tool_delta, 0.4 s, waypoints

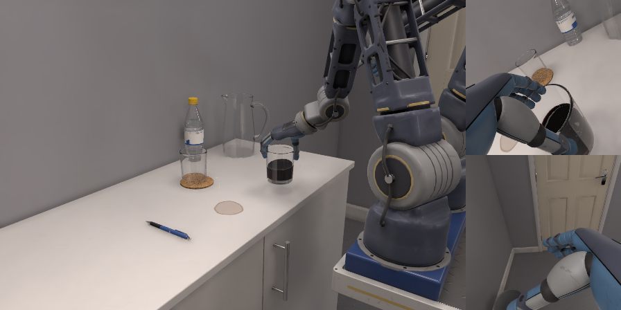R 392 135 1247, -42 61 67, 85 0 53, 81, tips 13 -10 103, 18 89 104, 3 89 105, -11 90 102. L 131 344 1066, -6 95 32, 97 14 -22, 72, tips 13 3 105, 18 -82 105, 3 -81 105, -11 -77 102. Camera 454, 0 31 95, 100 0 0

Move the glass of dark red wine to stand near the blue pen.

R500500500 L406436474509496469485t501457498i498527500m501518498r500507500
